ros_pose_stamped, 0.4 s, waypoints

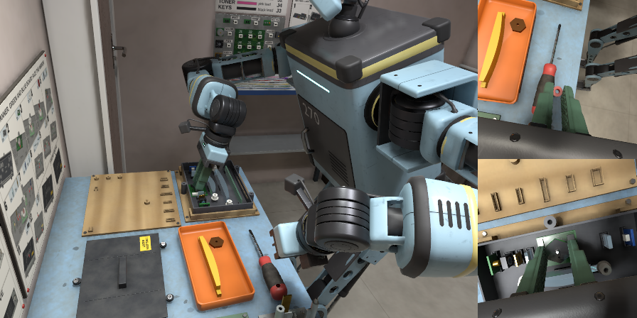R 429 -13 888, 31 0 -95, -2 -100 -1, 28. L 333 330 949, -2 -59 -81, -100 2 1, 12. Base. Camera 599 757 1399, -30 -82 -48, -95 29 9
right_pose: {position: {x: 0.4285, y: -0.0129, z: 0.8877}, orientation: {x: -0.987, y: 0.011, z: -0.158, w: 0.003}}
right_gripper: {position: 0.0282}
left_pose: {position: {x: 0.3326, y: 0.3298, z: 0.9493}, orientation: {x: 0.665, y: -0.679, z: 0.215, w: 0.225}}
left_gripper: {position: 0.0119}
base: {forward: 0.0000, left: 0.0000, turn_left: 0.000}

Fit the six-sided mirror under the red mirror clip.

right_pose: {position: {x: 0.4241, y: -0.0136, z: 0.8857}, orientation: {x: -0.988, y: 0.010, z: -0.157, w: 0.004}}
right_gripper: {position: 0.0000}
left_pose: {position: {x: 0.3328, y: 0.3291, z: 0.9497}, orientation: {x: 0.669, y: -0.677, z: 0.214, w: 0.221}}
left_gripper: {position: 0.0000}
base: {forward: 0.0005, left: -0.0006, turn_left: 0.000}
